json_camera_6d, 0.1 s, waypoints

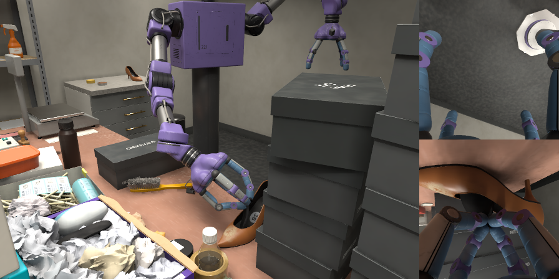R 102 171 844, 79 60 -13, 62 -77 16, 11, tips 0 -16 175, 12 -1 175, 1 14 174, -11 -3 174. L 544 -352 1402, 0 94 35, -89 16 -43, 195, tips 0 110 179, 110 0 179, 0 -110 179, -110 0 179. Camera 1297, 0 -94 -35
{"right": {"position": [0.102, 0.171, 0.844], "rotation": [0.001, 0.208, 0.978, 0.616, -0.770, 0.163], "gripper": 0.011, "thumb": [0.000, -0.016, 0.175], "index": [0.012, -0.001, 0.175], "middle": [0.001, 0.014, 0.174], "ring": [-0.011, -0.003, 0.174]}, "left": {"position": [0.544, -0.352, 1.402], "rotation": [0.463, 0.308, -0.831, -0.886, 0.160, -0.434], "gripper": 0.195, "thumb": [0.000, 0.110, 0.179], "index": [0.110, 0.000, 0.179], "middle": [0.000, -0.110, 0.179], "ring": [-0.110, 0.000, 0.179]}}

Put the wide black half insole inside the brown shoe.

{"right": {"position": [0.103, 0.171, 0.846], "rotation": [-0.009, 0.211, 0.977, 0.613, -0.771, 0.172], "gripper": 0.001, "thumb": [0.000, -0.006, 0.168], "index": [-0.008, 0.000, 0.161], "middle": [0.000, -0.005, 0.162], "ring": [0.008, 0.000, 0.162]}, "left": {"position": [0.544, -0.352, 1.402], "rotation": [0.463, 0.308, -0.831, -0.886, 0.160, -0.434], "gripper": 0.195, "thumb": [0.000, 0.110, 0.179], "index": [0.110, 0.000, 0.179], "middle": [0.000, -0.110, 0.179], "ring": [-0.110, 0.000, 0.179]}}
